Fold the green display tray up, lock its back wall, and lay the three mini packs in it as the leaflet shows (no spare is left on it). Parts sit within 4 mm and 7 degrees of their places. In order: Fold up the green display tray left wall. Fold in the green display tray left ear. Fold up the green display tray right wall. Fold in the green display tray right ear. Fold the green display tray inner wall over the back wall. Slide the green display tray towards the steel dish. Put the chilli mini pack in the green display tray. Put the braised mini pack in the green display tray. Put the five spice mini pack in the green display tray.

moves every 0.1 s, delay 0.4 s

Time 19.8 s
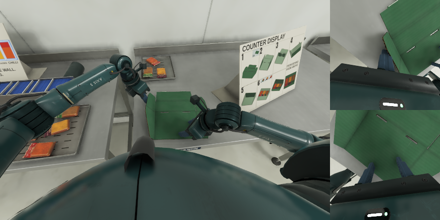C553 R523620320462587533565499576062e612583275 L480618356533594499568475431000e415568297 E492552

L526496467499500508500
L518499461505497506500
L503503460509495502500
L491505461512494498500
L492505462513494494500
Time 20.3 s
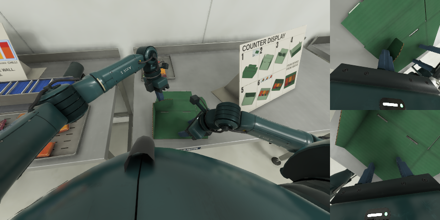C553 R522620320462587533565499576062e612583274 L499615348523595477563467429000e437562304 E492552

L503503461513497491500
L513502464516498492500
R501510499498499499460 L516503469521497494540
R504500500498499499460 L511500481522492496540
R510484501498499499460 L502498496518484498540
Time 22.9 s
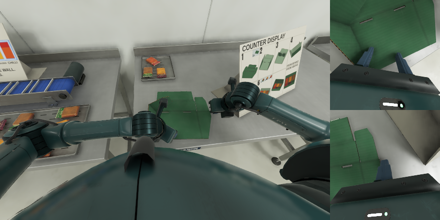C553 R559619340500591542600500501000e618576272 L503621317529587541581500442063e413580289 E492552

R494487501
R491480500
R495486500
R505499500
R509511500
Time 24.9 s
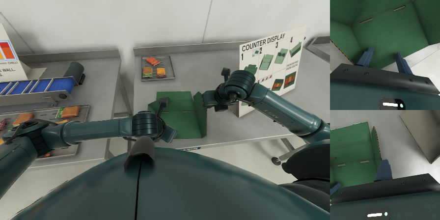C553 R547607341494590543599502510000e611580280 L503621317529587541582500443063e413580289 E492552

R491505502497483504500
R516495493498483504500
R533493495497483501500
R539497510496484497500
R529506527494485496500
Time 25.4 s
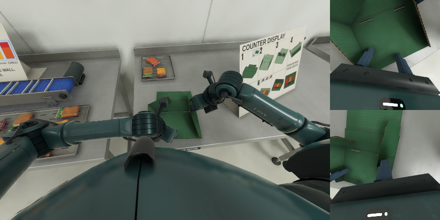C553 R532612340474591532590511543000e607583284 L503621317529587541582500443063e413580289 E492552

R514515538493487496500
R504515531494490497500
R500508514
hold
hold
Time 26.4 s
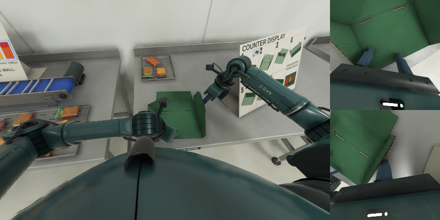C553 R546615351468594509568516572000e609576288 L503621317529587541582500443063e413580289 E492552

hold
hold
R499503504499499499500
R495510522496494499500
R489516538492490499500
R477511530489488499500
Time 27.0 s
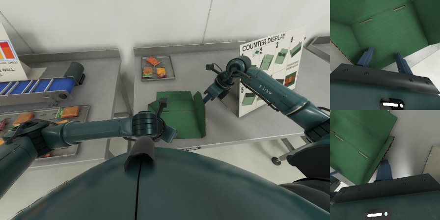C553 R546615351468594509568516572000e609576288 L503621317529586541582500443063e413580289 E492552

R466501510487489499500
R461496495486490497500
R464498489487492494500
R467500479490494492500
R473496470495497490500e491492508 L499511499
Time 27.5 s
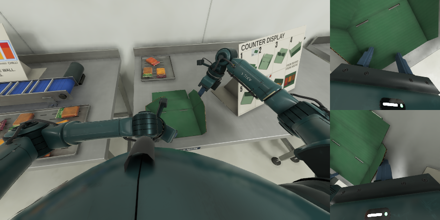C553 R540616363468595493557525578000e596576300 L503621317529586541582500443063e413580289 E492552

R482496462501501492500e513492499
R492499459506504496500
R509504454510506501500
R519506455513505506500
R500503490511496508500
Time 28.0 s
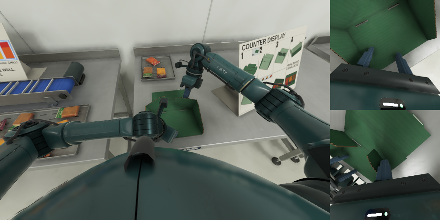C553 R524614352483595474553531579000e581573310 L503621317529586541582500443063e414580289 E492552

R476500533509485507500
R493502563509478505500
R525505570509476505500
R494502562509479506500
R432498549508482505500
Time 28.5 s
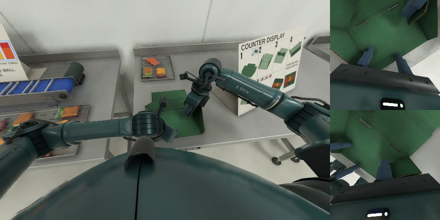C553 R523615338476597493552518584000e599574299 L503621317529586541582500443063e413580289 E492552

R422496543508483504500
R486496550508483504500
R538498549507486504500
R535500529
R511501510502498501500
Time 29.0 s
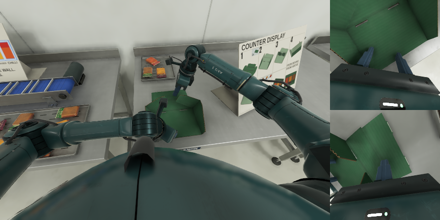C553 R509615368470595497515508599000e580571311 L504621317529586541582500442063e413580289 E492552

hold
hold
R483504502500493500500
R468508502500488500500
R476511501500491500500
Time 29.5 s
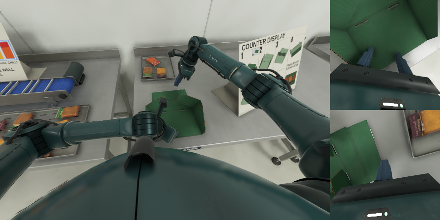C553 R517614383466594500499500600000e571565317 L504621317529586541582500442062e414580289 E492552

R497513501500497500500
R505515499
R502514497
R500508494
R501505490
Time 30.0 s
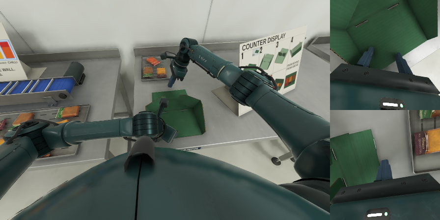C553 R509617383466594496488500599000e561563319 L504621317529586541582500442062e414580289 E492552

R501500491
R500492494
R500481496
R500474493
R501471490
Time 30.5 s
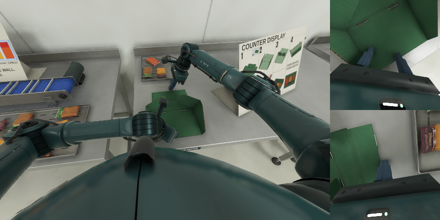C553 R510620381466594497488498599000e564566317 L503621317529586541582500442062e413580289 E492552

R501469485
R503465477e520497497
R503467474e520499496
R500493496
R496522522
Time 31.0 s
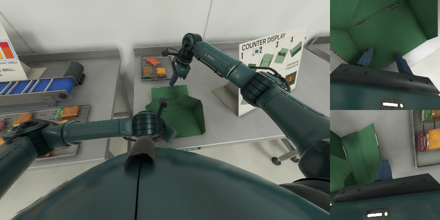C553 R510609378466594497488499599000e569564317 L503621317529586541582500442062e413580289 E492552

R494541531
R495545525
R498538515
R500526506
R500514502
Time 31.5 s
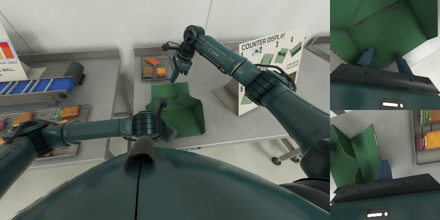C553 R510605377466594496488500599000e572563317 L503620317529586541582500442062e413580289 E492552

hold
hold
R500501501
hold
R501504498
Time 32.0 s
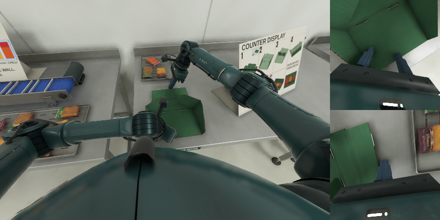C553 R509619383466594496488500599000e562565318 L503620317529586541582500442062e413580289 E492552

R501505494
R501504494
R501499496
R501486494
R502471489
R503464482
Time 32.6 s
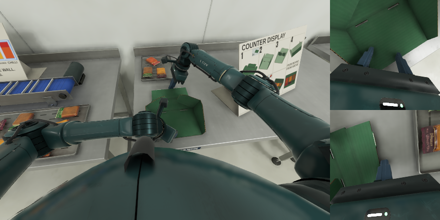C553 R509620381466594496488499599000e563566317 L503620317529586541582500442062e413580289 E492552

R504466477499499499510
R505471471499499499509
R505475467499500500521
R504483471e519504492
R504489477498499500523
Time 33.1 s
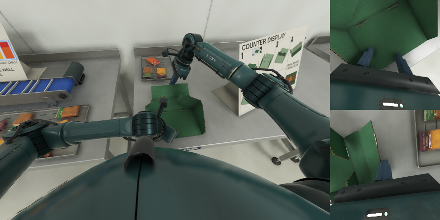C553 R510608375466594497488499599000e571565317 L503620317529586541581500442062e413580289 E492552

R504492477
R504495473499500500528
R504502472499500500500
R504508475
R503508484
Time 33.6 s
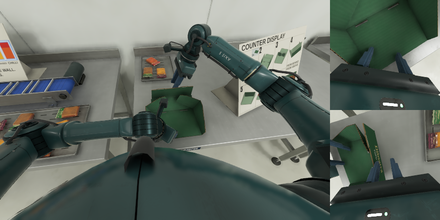C553 R512597361466594497488499599034e582565313 L504621317529586541581500442062e413580289 E492552

hold
hold
hold
R501508496
R501514491
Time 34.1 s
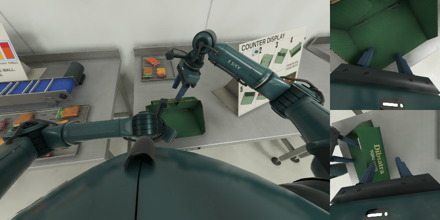C553 R513597350466594496488500599058e589567309 L503621317529586541581500442062e413580289 E492552

R502518490
R501519491
R502520490
R502519490
R501502495
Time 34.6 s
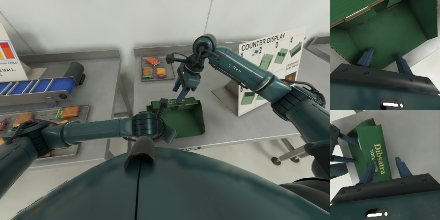C553 R513600347466594496488500599058e590569308 L503621317529586541581500442062e413580289 E492552

R500486501
R500496502
R500516500
R500524502
R499521505
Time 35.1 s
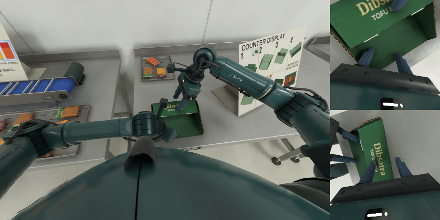C553 R514604343466594496488500599058e593571305 L503621317529586541581500442062e413580289 E492552

R499513505
hold
hold
R500504501
R500505501
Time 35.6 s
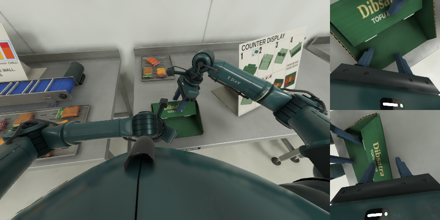C553 R514610344466594496487500599058e593573304 L503621317529586541581500442062e413580289 E492552

R500511501
R500518500500500500494
R500521498
R500519498
R500512501501500500494
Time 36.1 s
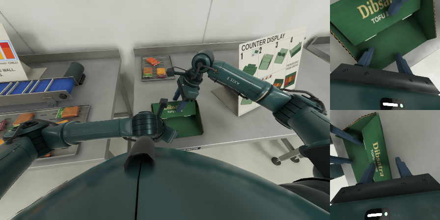C553 R514610344466594496487500599058e593573304 L503621317529586541581500442062e413580289 E492552

R500505504
R500500506500500500494
R500498506
R499498506501500500494
R499499505
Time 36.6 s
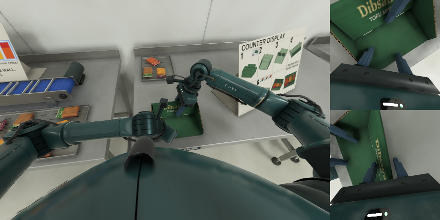C553 R514618343466594496487500599046e593576303 L503621317529586541581500442062e413580289 E492552

R500499504500501500494
hold
R500499505501500501494
hold
R500499505502500500494
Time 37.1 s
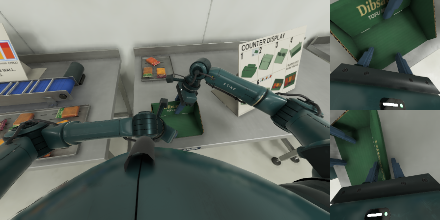C553 R514617344467594495487501599031e592575303 L503621317529586541582500442062e413580289 E492552

hold
hold
hold
R500500504502501501494
R500499504501501501490
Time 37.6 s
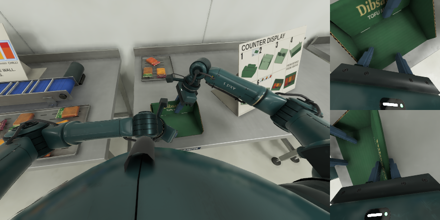C553 R514617344467594494487501599024e592575303 L503621317529586542582500443062e413580289 E492552

R500499503500500500490
R500499502498500500490
R500498501498500500491
R500498500498500500492
R500499500499500500493
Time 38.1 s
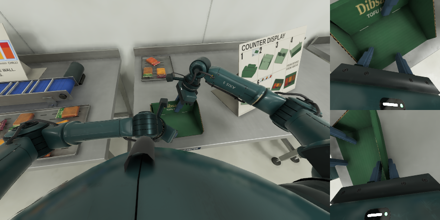C553 R514617345467594493488503599019e592575304 L503621317529586541582500442062e413580288 E492552

R500499499500500500494
R500499499499499500494
R500499499498499500494
hold
hold
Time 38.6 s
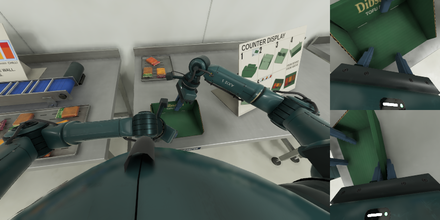C553 R514617345467594491488506599011e590575304 L503621317529586541581500442063e413580288 E492552

R499498501
R499498502496500500500
R499498503
R500498503496500500500
hold
R500498502
hold
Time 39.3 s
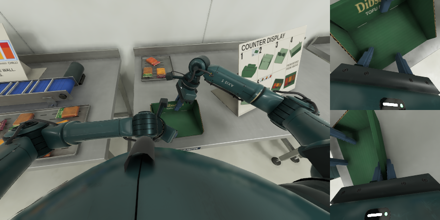C553 R514617345467594491488506599011e590575305 L503621317529586541582500442063e413580289 E492552

hold
R500498501500500500500
R500498500504500501500
R500499500505500501500
R500499499505500501500
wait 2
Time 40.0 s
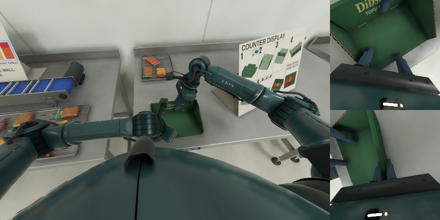C553 R514617345467594493488503599010e590575304 L504621317529586541582500442063e413580288 E492552

hold
R499505501499500500505
R499510502498500500500
R499513502
R499516502
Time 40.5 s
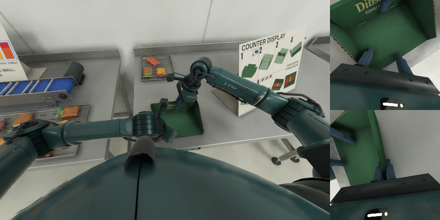C553 R514616345466594498488498599009e593575303 L504621317529586541581500442063e413580288 E492552

R499516502499500500500
R499515502499500500510
R499511502
R499494501
R500479500
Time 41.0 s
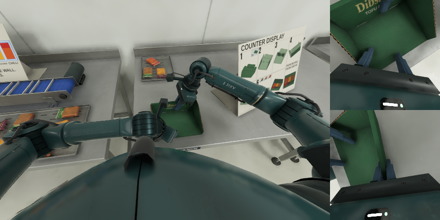C553 R514617346466594496487499599009e592575304 L503621318530586542581500442063e413581289 E492552

R501467500
R501462500
R501466499500500500495
R501481497
R501497497500500500495
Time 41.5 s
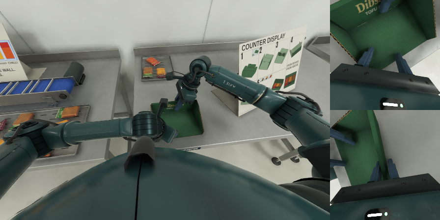C553 R513614346466594496488500599019e591574304 L504621317530586541581500442063e413580289 E492552

R500508498
R500512499500500500497
R500513500
R500515500499500499497e498509497
R500518500
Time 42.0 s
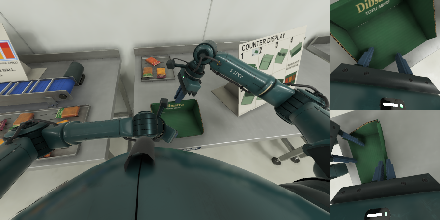C553 R514603344466594496488499599010e593570306 L504621317529586541581500442063e413580289 E492552

R500520498
hold
R500519499
hold
hold
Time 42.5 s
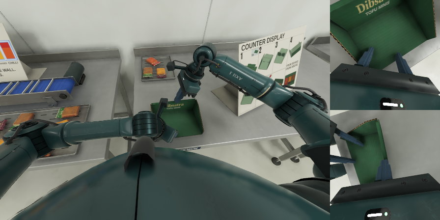C553 R514604345466594498488498599000e593571306 L504621318530586542581500442063e413580289 E492552

R500507499
R500496499
R500484500 L498508498
R500475500 L498506498
R500482500 L498505498
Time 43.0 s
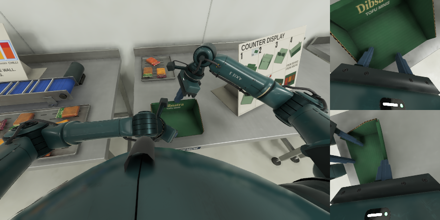C553 R514604345466594498488498599000e593571306 L504621318530586542581500442063e413580289 E492552

hold
hold
hold
hold
hold
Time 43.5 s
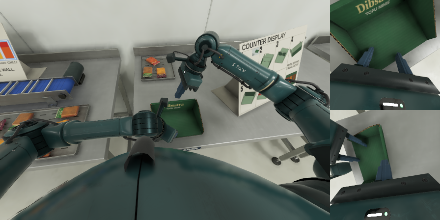C553 R514596344467594496488500599000e592568307 L503620317529587541581500442063e413580289 E492552

R499501500
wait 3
R507495499500508500500 L499505504
R514491498500517500500 L499505511
R517490498501521500500 L498505522
R516492499500522500500 L499505531
R516494499500522500500 L499505539
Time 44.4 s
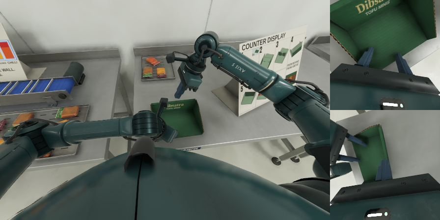C553 R514597344467594496488500599000e592568307 L503620317529587541581500442063e413580289 E492552

R517497499500521500500 L499505544
R517500498500521500500 L499505548
R517503498500521501500 L499505549
R517505499501521501500 L498504549
R517507499501521501500 L499504547
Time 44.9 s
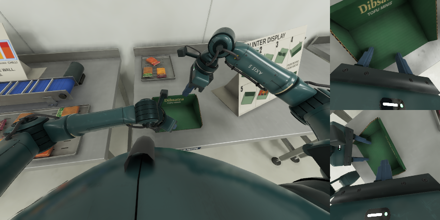C553 R522592343467594509524499597000e601566302 L503620328528587540581500442063e415577291 E492552

R517510498500521502500 L500504542
R516510498500519502500 L499504535
R511507499501512501500 L499504526
L499502517
L499491508
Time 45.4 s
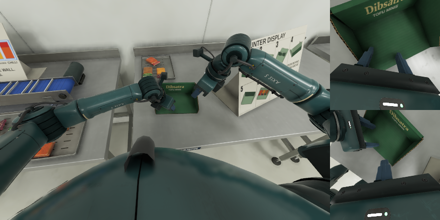C553 R531593341472593522560499580000e609566295 L503621353528587540581500442063e422573297 E492552

L500477504
L501460501
L498452497
L487454486499498501500
L475460474497497502500
